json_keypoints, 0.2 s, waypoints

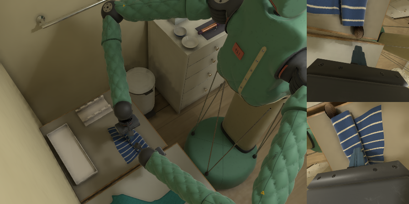R 641 -148 838, 0 21 -98, 100 0 0, 0. L 596 16 835, -33 -20 -92, -94 0 34, 0. Base. Camera 908 455 2224, -29 -44 -85, -84 55 0
{"right": {"points": [641.7, -173.2, 955.1, 631.2, -148.4, 837.8, 651.2, -148.3, 837.7]}, "left": {"points": [636.1, 40.6, 945.8, 586.6, 16.0, 838.9, 605.4, 16.1, 832.0]}, "base": [0.0, 0.0, 0.000]}

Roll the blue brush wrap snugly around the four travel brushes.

{"right": {"points": [641.3, -174.1, 946.6, 628.7, -148.4, 829.4, 653.3, -148.3, 829.4]}, "left": {"points": [635.3, 40.8, 946.0, 586.7, 16.0, 838.7, 605.6, 16.1, 832.0]}, "base": [0.2, 0.0, 0.000]}
